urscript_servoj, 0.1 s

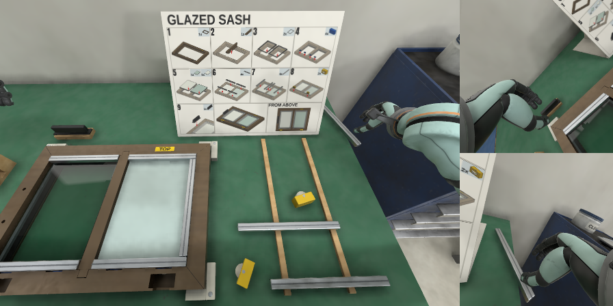R joints 20 64 1 126 59 -95 108, 524 -374 61, 37 18 -91, 76 -62 19, 37, tips 13 14 105, 17 63 105, 3 62 105. L joints 68 123 -46 121 119 -64 47, 443 402 204, 0 0 -100, -100 0 0, 24, tips 13 -21 105, 17 -58 105, 3 -58 105. Torso joints 176. Base. Camera 182 -2 430, 56 -2 -83, -3 -100 1
servoj([0.3456, 1.1132, 0.0206, 2.1920, 1.0367, -1.6650, 1.8865]) # right
rq_move(139) # right
set_thumb([0.013, 0.014, 0.105]) # right
set_index([0.017, 0.063, 0.105]) # right
set_middle([0.003, 0.062, 0.105]) # right
servoj([1.1826, 2.1511, -0.8001, 2.1203, 2.0804, -1.1165, 0.8118]) # left
rq_move(178) # left
set_thumb([0.013, -0.021, 0.105]) # left
set_index([0.017, -0.058, 0.105]) # left
set_middle([0.003, -0.058, 0.105]) # left
set_torso([0.176])
set_base([0.000, 0.000, 0.0000])

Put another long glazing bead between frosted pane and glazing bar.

servoj([0.3500, 1.1568, 0.0261, 2.1451, 1.1071, -1.5453, 1.6783]) # right
rq_move(148) # right
set_thumb([0.013, 0.013, 0.105]) # right
set_index([0.017, 0.061, 0.105]) # right
set_middle([0.003, 0.060, 0.105]) # right
rq_move(179) # left
